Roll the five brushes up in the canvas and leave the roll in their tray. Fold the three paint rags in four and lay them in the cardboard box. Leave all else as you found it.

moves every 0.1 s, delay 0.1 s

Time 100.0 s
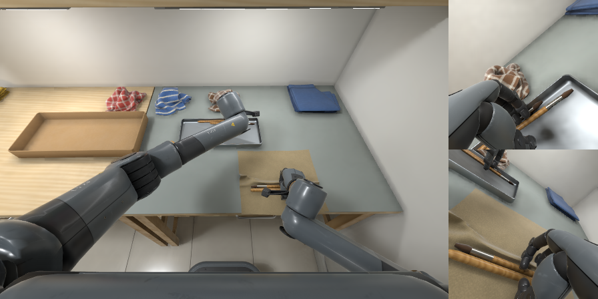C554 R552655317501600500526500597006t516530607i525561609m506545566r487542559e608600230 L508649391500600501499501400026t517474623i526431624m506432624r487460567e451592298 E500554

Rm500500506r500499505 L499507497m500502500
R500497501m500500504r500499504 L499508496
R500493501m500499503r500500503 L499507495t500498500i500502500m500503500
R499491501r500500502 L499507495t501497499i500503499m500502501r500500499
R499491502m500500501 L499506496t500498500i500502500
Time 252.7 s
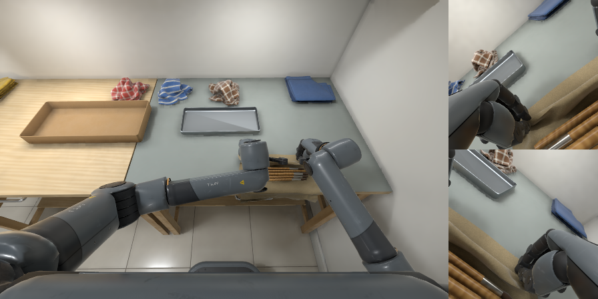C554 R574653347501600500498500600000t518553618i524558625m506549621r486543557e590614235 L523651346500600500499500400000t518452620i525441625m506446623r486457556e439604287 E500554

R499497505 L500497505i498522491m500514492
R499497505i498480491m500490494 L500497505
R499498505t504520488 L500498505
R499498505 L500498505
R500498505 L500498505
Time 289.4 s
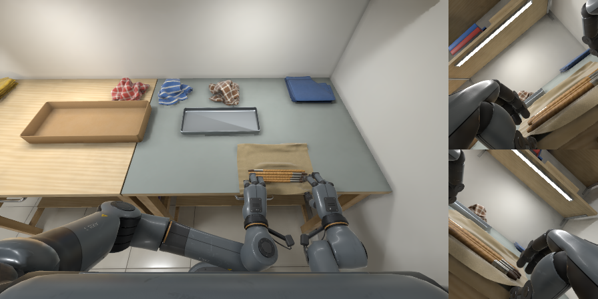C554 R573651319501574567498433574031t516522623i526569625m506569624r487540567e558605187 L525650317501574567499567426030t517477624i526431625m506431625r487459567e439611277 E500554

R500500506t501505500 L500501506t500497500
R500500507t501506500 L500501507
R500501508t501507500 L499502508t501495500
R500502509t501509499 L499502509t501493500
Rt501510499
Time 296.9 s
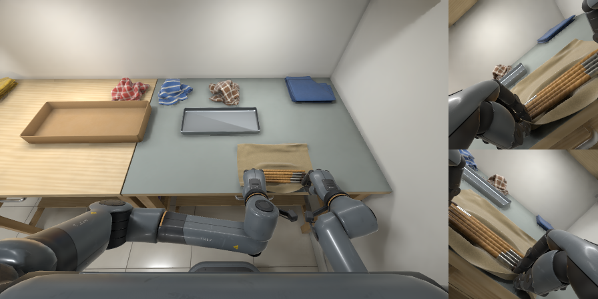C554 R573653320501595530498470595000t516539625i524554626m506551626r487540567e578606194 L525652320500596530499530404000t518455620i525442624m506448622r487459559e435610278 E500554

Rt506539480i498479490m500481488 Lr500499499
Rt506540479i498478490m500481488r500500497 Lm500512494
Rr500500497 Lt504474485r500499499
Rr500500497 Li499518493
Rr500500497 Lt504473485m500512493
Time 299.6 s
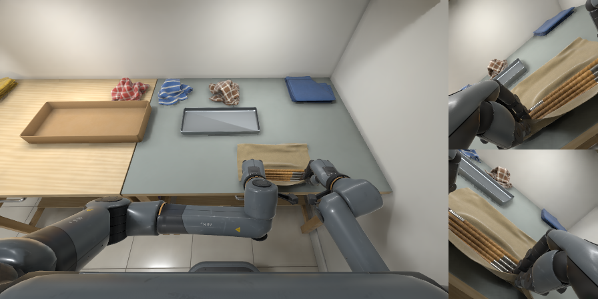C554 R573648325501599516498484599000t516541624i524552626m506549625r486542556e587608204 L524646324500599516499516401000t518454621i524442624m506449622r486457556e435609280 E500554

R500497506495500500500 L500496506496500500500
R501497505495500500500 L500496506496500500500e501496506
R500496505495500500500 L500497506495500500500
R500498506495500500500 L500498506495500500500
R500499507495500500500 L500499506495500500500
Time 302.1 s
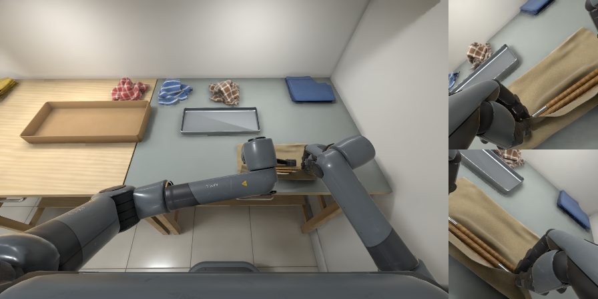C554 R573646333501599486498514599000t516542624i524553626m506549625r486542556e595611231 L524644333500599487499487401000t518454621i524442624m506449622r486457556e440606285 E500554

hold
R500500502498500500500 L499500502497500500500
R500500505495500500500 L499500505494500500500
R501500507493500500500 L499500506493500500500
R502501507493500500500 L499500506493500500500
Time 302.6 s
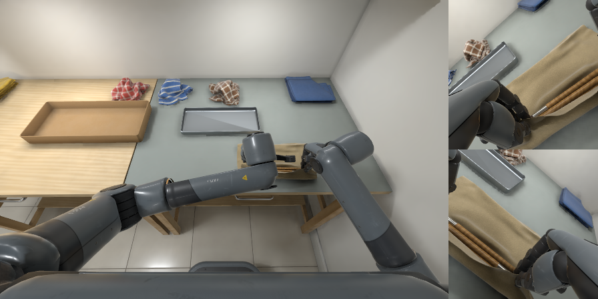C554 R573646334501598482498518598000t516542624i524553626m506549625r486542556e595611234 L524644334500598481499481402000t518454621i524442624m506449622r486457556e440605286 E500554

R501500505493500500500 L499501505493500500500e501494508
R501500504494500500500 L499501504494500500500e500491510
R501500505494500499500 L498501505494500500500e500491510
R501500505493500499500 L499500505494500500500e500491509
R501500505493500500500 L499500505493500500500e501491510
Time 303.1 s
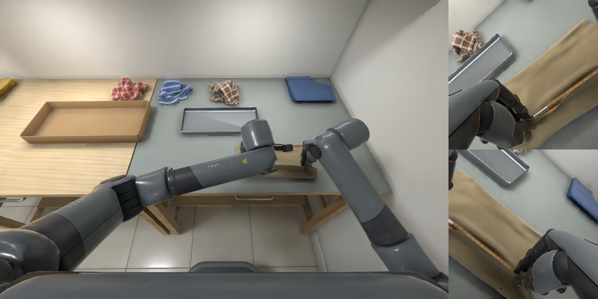C554 R574646337501595470499530595000t516542624i524553626m506549625r486542556e596610243 L523644337500595470499470405000t518454621i524442624m506449622r486457556e441602289 E500554

R501500506494500500500i498477489 L499500505493500500500e502491509
R501501505493500500500 L500501505493500500500e502490509
R500501504493500500500 L500501505493500500500e503490508
R499502505493500500500 L499501505493500500500e505493506
R500502505493500500500 L500500505493500499500e506495505
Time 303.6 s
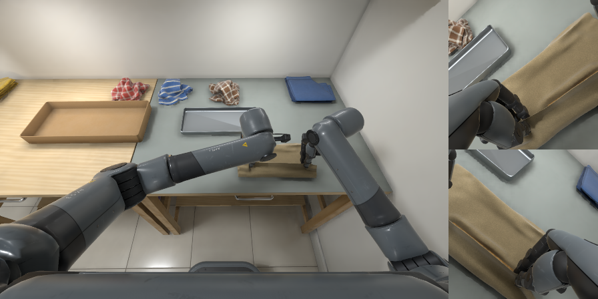C554 R574647339501591457499543590000t516542624i524553626m506549625r486542556e595609251 L523645339500590457499457410000t518454621i524442624m506449622r486457556e443597294 E500554

R500501505492500500500 L500501505493500500500
R500501505492500500500 L499502505492500500500
R500502505493500500500 L499502505492500500500
R500502504493500500500 L500502505493500500500
R499502504493500500500 L500501505493500500500
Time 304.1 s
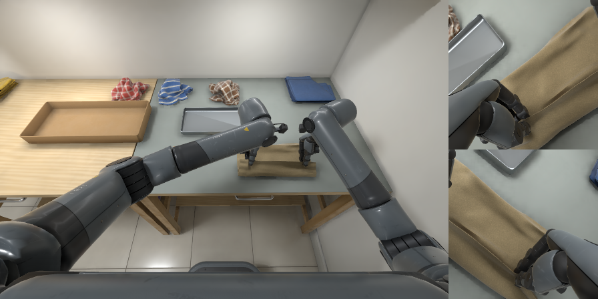C554 R575647341501584445499555584000t516542624i524553626m506549625r486542556e593607260 L523645341500583445499445417000t518454621i524442624m506449622r486457556e447594296 E500554

R499502505494500500500 L500501504493500500500
R500501503496500500500
hold
hold
hold
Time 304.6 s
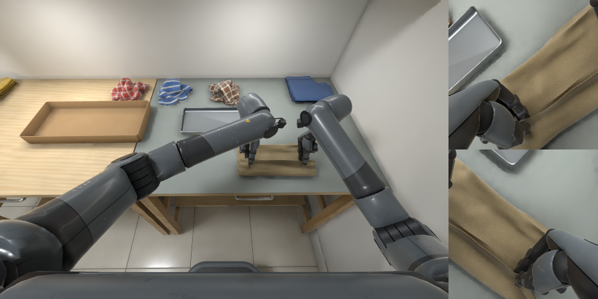C554 R574648342501579439498561579000t516543624i524553626m506549625r486542556e592606266 L523646342500579439499439421000t518454621i524442624m506449622r486457556e450592298 E500554

hold
hold
hold
R501500500
hold
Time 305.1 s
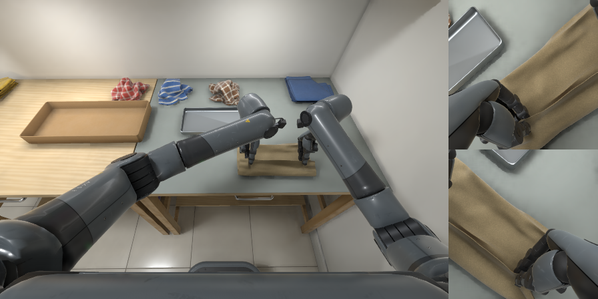C554 R574648342501579439498561579000t516543624i524553626m506549625r486542556e592606266 L523646342500579439499439421000t518454621i524442624m506449622r486457556e450592298 E500554

R500500500 L500500500
hold
hold
hold
hold
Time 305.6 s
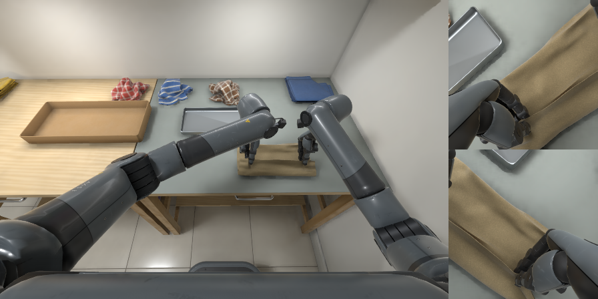C554 R575648342501579439498561579000t516543624i524553626m506549625r486542556e592606266 L523646343500579439499439421000t518454621i524442624m506449622r486457556e450592298 E500554

hold
hold
hold
hold
hold
hold
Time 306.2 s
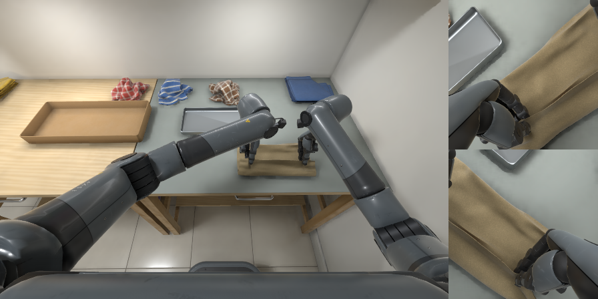C554 R575648342501579439498561579000t516543624i524553626m506549625r486542556e592606266 L523646343500579439499439421000t518454621i524442624m506449622r486457556e450592298 E500554

hold
hold
hold
hold
hold
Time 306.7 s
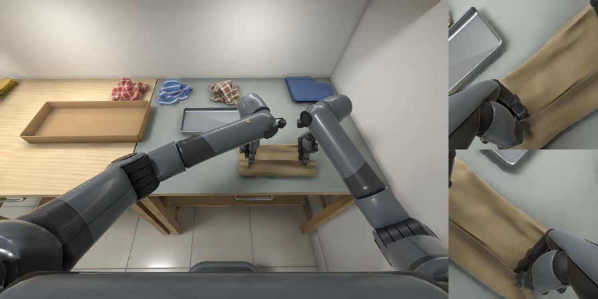C554 R575648342501579439498561579000t516543624i524553626m506549625r486542556e592606266 L523646343500579439499439421000t518454621i524442624m506449622r486457556e450592298 E500554

hold
hold
hold
hold
hold
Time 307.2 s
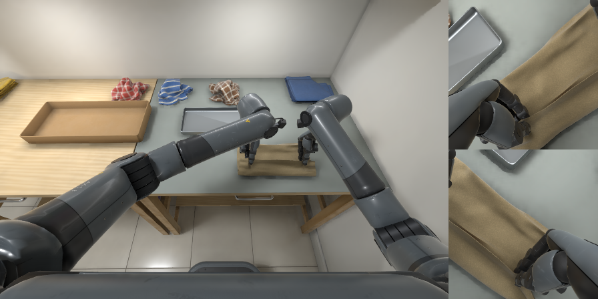C554 R575648342501579439498561579000t516543624i524553626m506549625r486542556e592606266 L523646343500579439499439421000t518454621i524442624m506449622r486457556e450592298 E500554

hold
hold
hold
hold
hold
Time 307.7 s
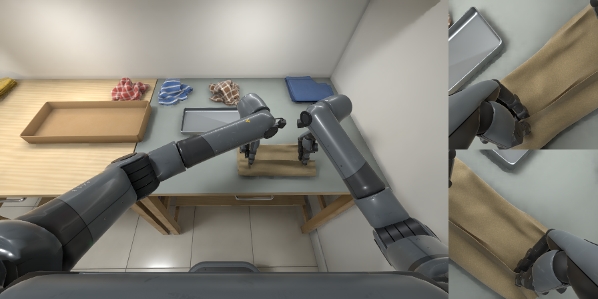C554 R575648342501579439498561579000t516543624i524554626m506549625r486542556e592606266 L523646343500579439499439421000t518454621i524442624m506449622r486457556e450592298 E500554

hold
hold
hold
hold
R500501502497500500500 L500501502497500500500
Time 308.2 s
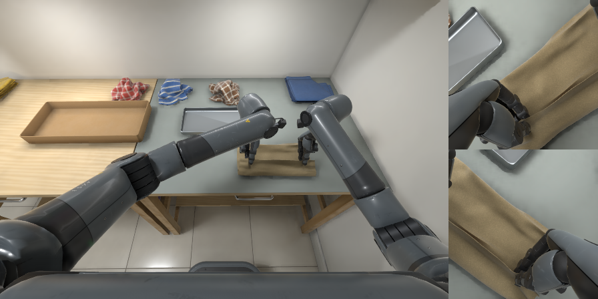C554 R575648342501579439498561579000t517543624i524554626m506549625r486542556e592606266 L523646343500579439499439421000t518454621i524442624m506449622r486457556e450592298 E500554

R500503504494500500500 L500503504494500500500
R500503505493500500500 L499504505493500500500
R500503505493500500500 L499504504493500500500
R500502504493500500500 L500502504493500500500
R500502504493500500500 L499502505493500500500
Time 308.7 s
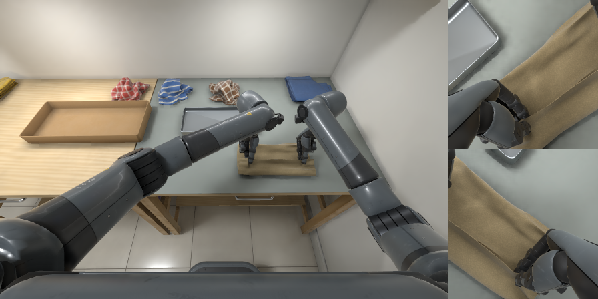C554 R575649344501572431499569572000t517543624i524554626m506549625r486542556e590604272 L523647344500572431499431428000t518454621i524442624m506449622r486457556e455590299 E500554

R500503504493499500500 L500502505493500500500
R500503504494499500500 L499503504494500500500
R500501503496500500500 L499502502496500500500
hold
L500499500
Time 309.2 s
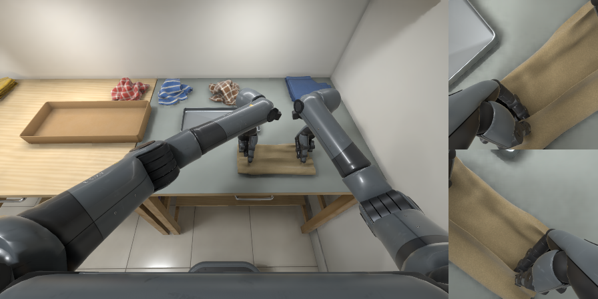C555 R575650345501564423498577564000t516544624i524554626m506549625r486542556e587601278 L523648346500564423499423436000t518454621i524442624m506449622r486457556e462585300 E500554

hold
hold
hold
hold
hold
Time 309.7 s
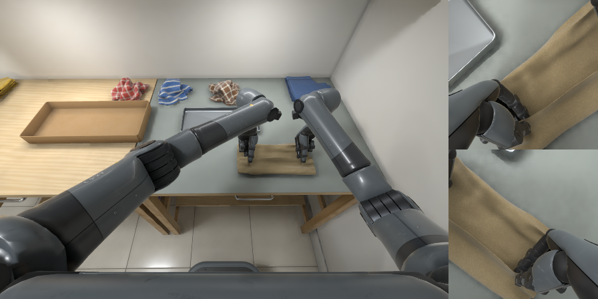C554 R575650345501564424498576564000t516544624i524554626m506549625r486542556e587601279 L523648346500564423499423436000t518454621i524442624m506449622r486457556e462585300 E500554

hold
hold
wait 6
Rt505530484i498481491m500485490r500500502 Lt503479489i499516494m500509495r500500502
Rt502512494i499492496m500496496r500499505 Lt500493498i499509498m500502499r500501505
Rt501496499i500504500m500506499r500498508 Lt499506502i500503500m500496502r500502509
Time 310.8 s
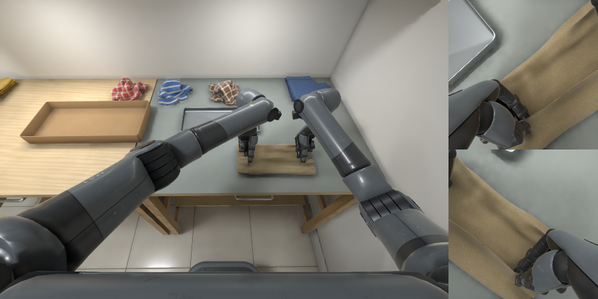C554 R575650345501564424498576564000t516544624i524554626m506549625r486542557e587601279 L523648346500564424499424436000t518454621i525442624m506449622r486457557e462585300 E500554

Rt500493500i500503499m500507499r500500506 Lt499509503i500501500m500494502r500502508
Rt500492501m500507500r500499505 Lt498510502i500502499m500494502
Ri500500499r500499503
Rt500499500m500501500r500499502 Lt500502500m500499500r500500501
Rt500499500i500501500m500501500 Lt500501500i500498500m500499500
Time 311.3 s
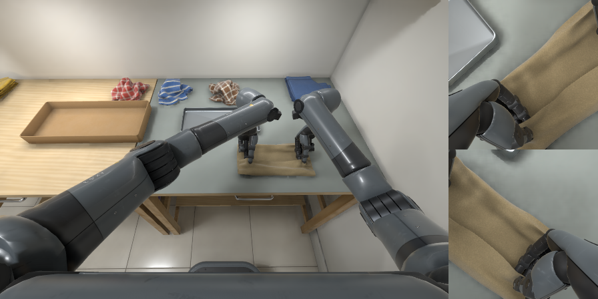C554 R575650345501564424498576564005t517536624i524557625m506558624r487540566e587601279 L523648346500564423499423436005t516464624i524444624m506443625r487460566e462585300 E500554

hold
Rt500498500i500502500m500502500 L500499499t500501500i500497500m500498500
Rt500498500i500502500 Lt500502500
Ri500502500
R499500502 L500500502
R499500506 L499500506
R500500508 L500499508
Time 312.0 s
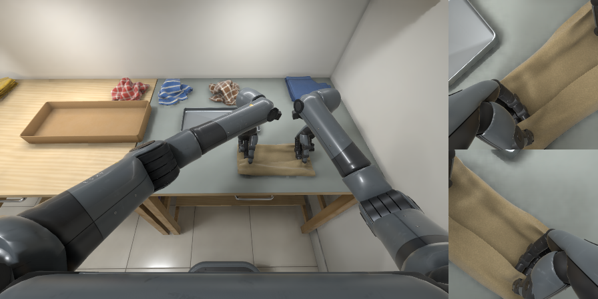C554 R575650345501564424498576564009t517534624i525560625m506560624r487540567e587601279 L523648346500564423499423436010t516466623i525441624m506440625r487460567e463585300 E500554

R500500508 L500499508e505490503
R500500508 L501499507e506489504
R500499508t500498500i500502500m500502500 L500500508t500502500i500498501m500498500e508488502
R500496507503500500500t500497500i500503500m500503500 L501497507503500500500i500497501m500497500
R500494504507500500500t500498500i500501500m500502500 L500494505507500500500i500498500m500498500
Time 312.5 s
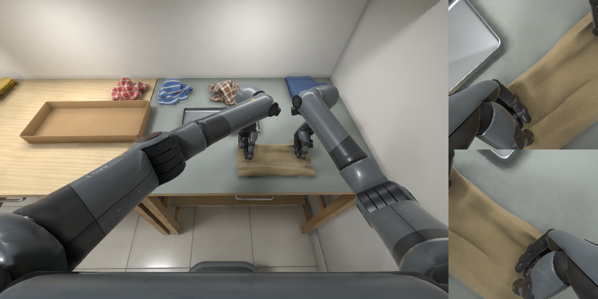C554 R575649350501564423498577564010t517533624i525560625m506560624r487540567e585598283 L523647350500564423499423436011t516467624i525440624m506440625r487460567e467579302 E500554

R500492502510500499500t500496500i500504500m500504500 L500492503509500500500t500504500i500496500m500496500
R500491502510500499500t500498500i500502500m500502500 L499491501510500500500t501501500i500499500m500499500
R500492498511500500500t500495500i501505500m500505500 L500492498512500500500t501505500i501494500m500495500
R499494494513500501500t500499500i500501500m500501500 L500494493513500500500t500501500i500499500m500499500
R499495490514500500500t500494500i501506500m500506500 L501494490514500500500t500506500i501494500m500494500
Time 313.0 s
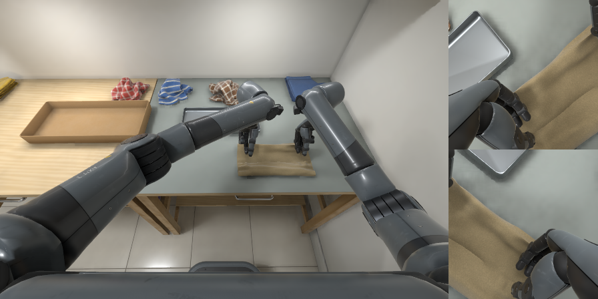C554 R575646352501576435498565576020t517529624i525565625m506565624r487540567e589601277 L523644352500576436499436424019t517471624i525436625m506436625r487460567e457583303 E500554

R499494489515500500500t500499500i500501500m500501500 L501494489515500500500t500501500i500499500m500499500
R499494489515500500500t500494500i501506500m500506500 L502495489515500500500t500506500i501494500m500494500
R498495489515500500500t500499500i500501500m500501500 L502496489514500500500t500501500i500499500m500499500
R498496490515500500500t500493500i501506500m500506500 L502496489514500500500t500506500i501494500m500494500
R499496489514500501500t500499500i500501500m500501500 L501496489514500500500t500501500i500499500m500499500
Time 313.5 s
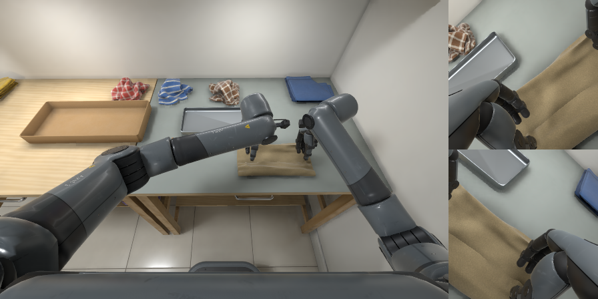C554 R574644348502591459498541591031t517523624i526571625m506571624r487540567e594607260 L524641347500591459499459409030t517476624i526429625m506430625r487460567e445590300 E500554

R499496489514500501500t500494500i501506500m500506500 L501496490515500500500t500506500i501495500m500494500
R499496490515501500500t500499500i500501500m500501500 L502497490515500500500t500501500i500499500m500499500e489503497
R499498490514501500500t500494500i501506500m500506500 L501499491514500500500t500506500i501494500m500494500
R500501491514500500500t500499500i500501500m500501500 L500501492514500500500t500501500i500499500m500500499
R500503492514500500500t500494500i501506500m500506500 L500503492514500500500t500506500i501495500m500495500
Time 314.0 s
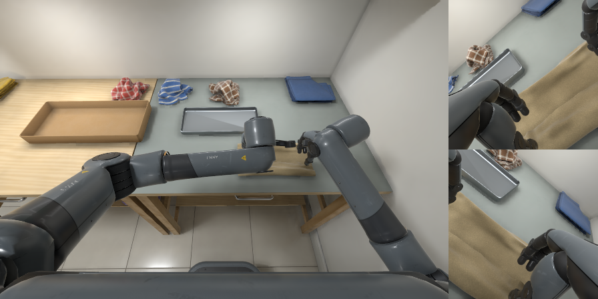C554 R573642343501599485499515599041t516518624i526576625m506576624r487540567e595610242 L524640342500599485499485401040t517481624i526425625m506425625r487460567e438592298 E500554

R500503492514500500500t500499500i500501500m500501500 L500504492514500500500t500501500i500499500m500499500
R500504492514500500500t500494500i500505500m500505500 L500504492514500500500t500507500i501494500m500494500
R499504492513500500500 L500504492513500500500t500505500
R499503494509500500500 L500503495509500500500
L500501498
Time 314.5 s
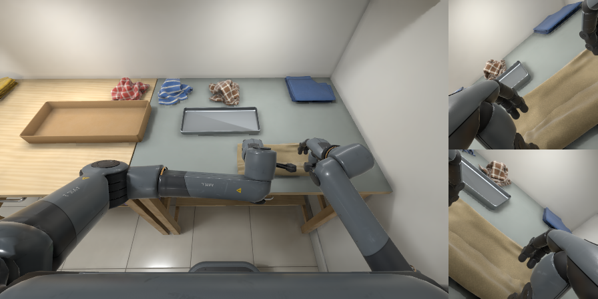C554 R573644340501599511499489599053t516512624i527582625m506582625r487540567e592612225 L524642339500599511499511401053t517488624i527418625m506418624r487460567e435595295 E500554

hold
R501501501500500500500
hold
R500500499 Lm500499500
R497501498498497500500 L502501499498503500500
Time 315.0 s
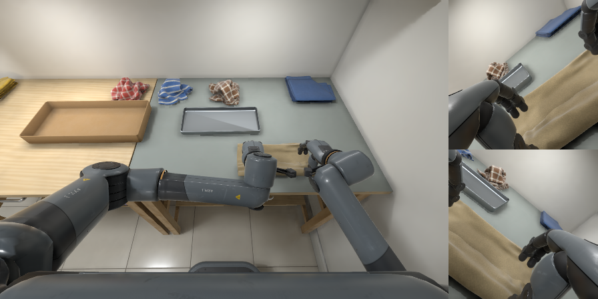C554 R573644340501599514498486599055t516511624i527583625m506583624r487540567e591612222 L524642338500599514499514401056t517489624i527417625m506417624r487460567e435596294 E500554

R493503497495493499500i500501500m500501500 L504504498495507500500t500501500
R491505496494492499500e514492508 L505505497494508500500
R490506495494492500500t500499500e513492508 L505505496494508501500i500499500
R490506495494491500500e510494509 L505505496494509501500
R491505495494491500500 L505505496494509500500
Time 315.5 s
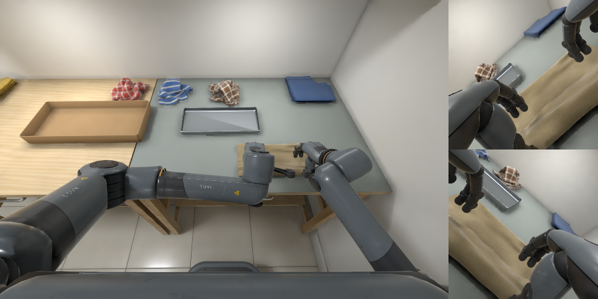C554 R570646338501600507488493599057t516510624i527583625m506584624r487540567e596609225 L526644337500600507489507401057t516490624i527417625m506416624r487460567e435595295 E500554

R494505497495494500500 L503505498496506500500
R497505499 L501505499498502500500
R500505500 L500505499
R500505500 L500505499
R500505500 L500505499
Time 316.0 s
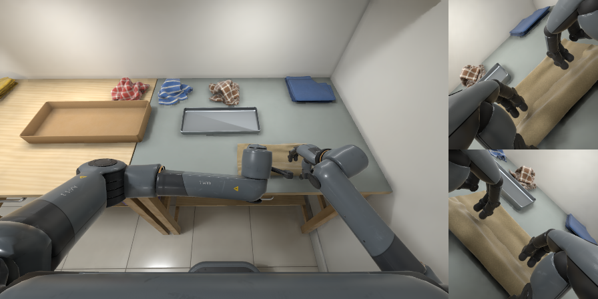C554 R567649336501600500479500598057t516510624i527584625m506584624r487540567e598608228 L528647336500600500480500402057t516490624i527416625m506416624r487460567e434594295 E500554

R500505500 L500505500e500498501
R500506500 L500505500
R500506500 L500504500
R499505500 L500505499
R499504500t501501500i500499500m500499500 L499505500t500499500i500501500m500501500
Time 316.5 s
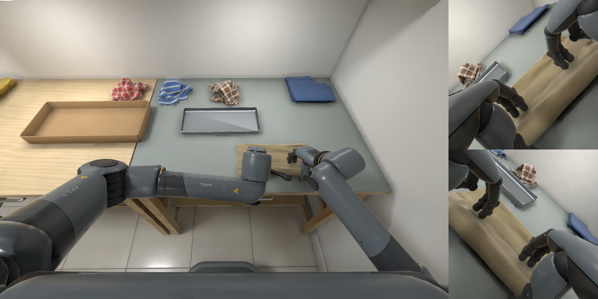C554 R567652337501600500479500598057t516510624i527584625m506584624r487540567e598608227 L528650336500600500480500402057t516490624i527416625m506416624r487460567e434595295 E500554

R499503501t501504500i500498500m500498500 Lt500497500
Rt500501500i500499500m500499500 L500501501t500499500
R500500502t500502500i500499500m500499500 L500500502t500499500
Rt500505500i500497500m500497500r500500499 L500500502t501495500i500503500m500503500r500500499
R501500501t500503500i500496500m500496500r500500501 L500500502t500497500i500503500m500504500r500501500
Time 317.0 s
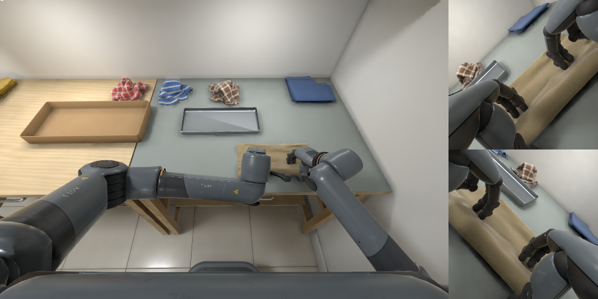C554 R567654337501600500479500598054t517512624i527582625m506582624r487540567e597609228 L528651336500600500480500402055t517488624i527417625m506417624r487460567e435595295 E500554

R501500501t500503500i500498500m500498500r500501500 L500500502i500501500m500501500r500500499
R500500502t499500500i500499500m500499500r500500501 L500499502i500501500m500501500r500500501
Rt500501500i500499500m500499500 L500499502
R500500502t500505500i500497500m500497500r500500499 L500500502t500496500i500503500m500503500r500500499
Rt500503500i500496500m500496500r500500499 Lt501491499i500505499m500505499r500500497
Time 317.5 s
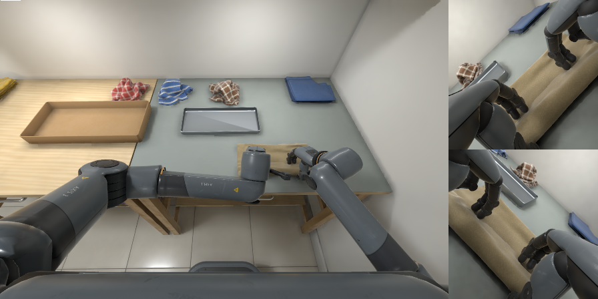C554 R567654338501600500479500598047t517515624i526579625m506579624r487540567e597609228 L528651337500600500480500402049t517485624i527419625m506420624r487460567e435595295 E500554

R500500502t500504500i500495500m500495500 L501500501t501489498i500506499m500505499
Rt500503500i500498500m500498500 L500500502t501490498i500506499m500505499r500500497
R500500501t501508498i500496499m500497499r500500498 L500500502t500496500i500504500m500503500r500500497
R500500501t501512498i500494499m500496499r500500497 Lr500500497
R500500502r500500497 L500501501t500498500i500503500m500502500
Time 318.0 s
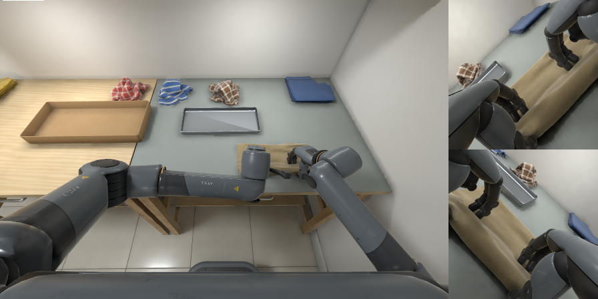C554 R567653339501600500479500598038t517520624i526575625m506574624r487540566e597609229 L528651338500600500480500402033t518476622i526425624m506427623r487460563e435595295 E500554

Rt500507500i500496500m500497500r500500497 L500500502t500496500i500503500m500503500r500499498
R500500501t500505500i500496500m500497500r500500497 Lt500495499i500504500m500504500r500499498
Rm500497500r500500497 Lt500494499i500504500m500504500r500499498
Ri500495500m500497500r500500497 Lt500495499i500504500m500503500r500499498
Rt500502500r500501498 Lm500502500
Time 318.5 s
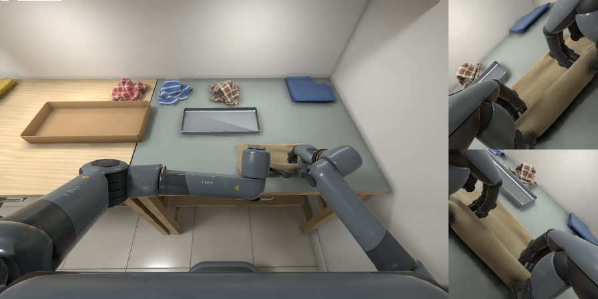C554 R567653340501600500479500598023t517530623i526570624m506568624r487540561e597609230 L528651339500600500480500402025t517472622i526429624m506431624r487459559e435595296 E500554

Rt500501500 Lt500498500
Li500504499r500500501
Rt500499500r500500501
Ri500499500m500500501r500500502 Lt500500501i500502499
Rt500498501r500500503 Li500501500m500499500r500500501
